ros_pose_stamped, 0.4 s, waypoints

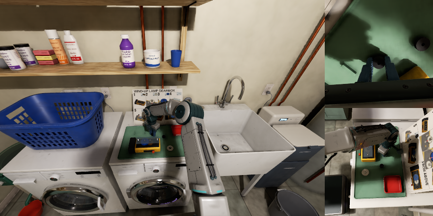R 669 159 20, 0 0 -100, -66 -75 0, 24. Base. Camera 12 142 716, 82 -7 -57, -9 -100 0
pose: {position: {x: 0.6692, y: 0.1593, z: 0.0199}, orientation: {x: -0.935, y: 0.353, z: -0.002, w: 0.001}}
gripper: {position: 0.0238}
base: {forward: 0.0000, left: 0.0000, turn_left: 0.000}

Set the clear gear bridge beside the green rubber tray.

pose: {position: {x: 0.6686, y: 0.1594, z: 0.0213}, orientation: {x: -0.936, y: 0.351, z: -0.002, w: 0.002}}
gripper: {position: 0.0724}
base: {forward: 0.0001, left: 0.0000, turn_left: 0.000}
